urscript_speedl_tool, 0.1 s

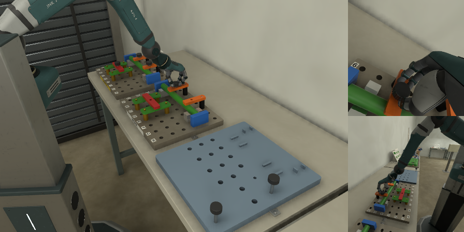R -27 576 1172, -7 98 19, 93 -1 36, 19, tips 6 30 122, 26 65 125, 5 65 125. Base. Camera 1529, -3 54 84, 100 6 0

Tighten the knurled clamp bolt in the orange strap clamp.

speedl(in_tool([0.000, -0.004, 0.000, -0.17, 0.47, 0.48]), a=5)
rq_move(243)
set_thumb([0.000, 0.000, 0.000])
set_index([-0.006, -0.010, -0.007])
set_middle([0.000, 0.000, 0.000])
set_base([0.000, 0.000, 0.00])
